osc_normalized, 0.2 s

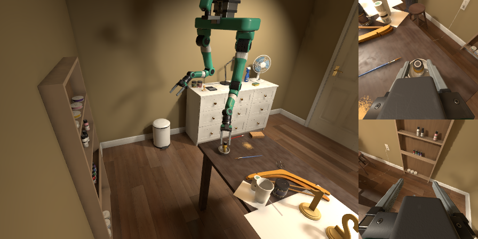R 325 -215 1054, 84 0 -54, 0 -100 0, 80. L 344 386 840, 56 44 -70, 62 -79 0, 46. Base. Camera 1335 958 1638, -59 -64 -48, -74 67 2

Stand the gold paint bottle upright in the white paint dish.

[0.000, 0.000, 0.000, 0.000, 0.000, 0.000, -1.00, -0.042, -0.029, 0.059, 0.000, 0.000, 0.000, -0.16, 0.000, 0.000, 0.000]
